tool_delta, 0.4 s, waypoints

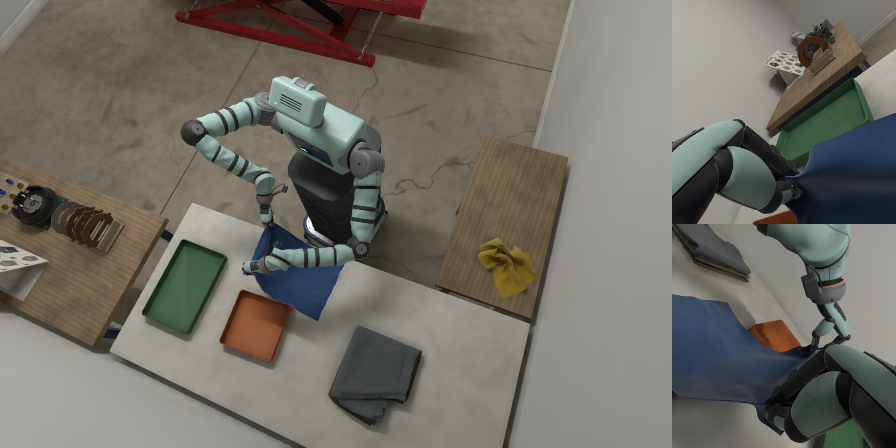R -405 1409 545, -2 98 -17, -10 -18 -98, 0, tips 13 30 103, 17 35 103, 4 35 103. L -478 1412 359, -33 94 -4, 94 34 12, 0, tips 11 -31 104, 18 -39 104, 3 -39 106. Base. Camera 1580, -9 93 36, 99 10 0

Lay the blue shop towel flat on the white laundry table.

R417456608509500503500t504527486i497483489m501493495 L540465630494502508500t506467482i497521487m503513492 B500500500
